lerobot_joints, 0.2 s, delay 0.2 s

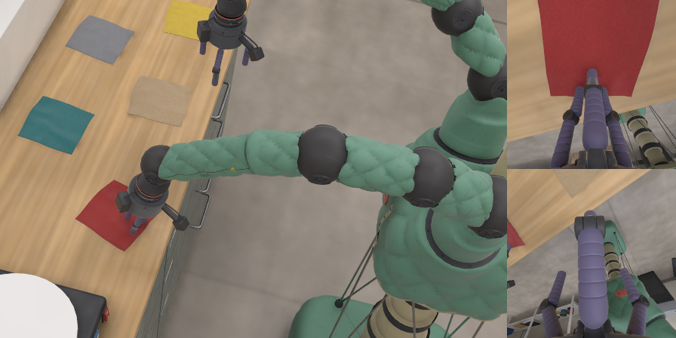R joints -9 45 -4 80 -22 64 20, 628 -124 213, 0 0 -100, 0 -100 0, 102. L joints 6 57 12 60 -22 40 17, 719 211 19, 19 -7 -98, 16 -98 10, 27. Torso joints 321. Camera 461 1204 1494, 2 -64 -77, -97 -21 15
{"right_j1.pos": -9.3, "right_j2.pos": 45.3, "right_j3.pos": -3.8, "right_j4.pos": 79.7, "right_j5.pos": -22.2, "right_j6.pos": 63.9, "right_j7.pos": 20.1, "right_grip.pos": 100, "left_j1.pos": 6.1, "left_j2.pos": 57.0, "left_j3.pos": 11.8, "left_j4.pos": 59.6, "left_j5.pos": -22.2, "left_j6.pos": 40.3, "left_j7.pos": 17.3, "left_grip.pos": 26, "t1.pos": 321.5}

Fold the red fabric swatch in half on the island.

{"right_j1.pos": -9.3, "right_j2.pos": 45.5, "right_j3.pos": -3.9, "right_j4.pos": 79.3, "right_j5.pos": -22.1, "right_j6.pos": 64.1, "right_j7.pos": 20.0, "right_grip.pos": 100, "left_j1.pos": 6.3, "left_j2.pos": 57.9, "left_j3.pos": 11.9, "left_j4.pos": 59.0, "left_j5.pos": -22.4, "left_j6.pos": 39.8, "left_j7.pos": 17.3, "left_grip.pos": 26, "t1.pos": 321.4}
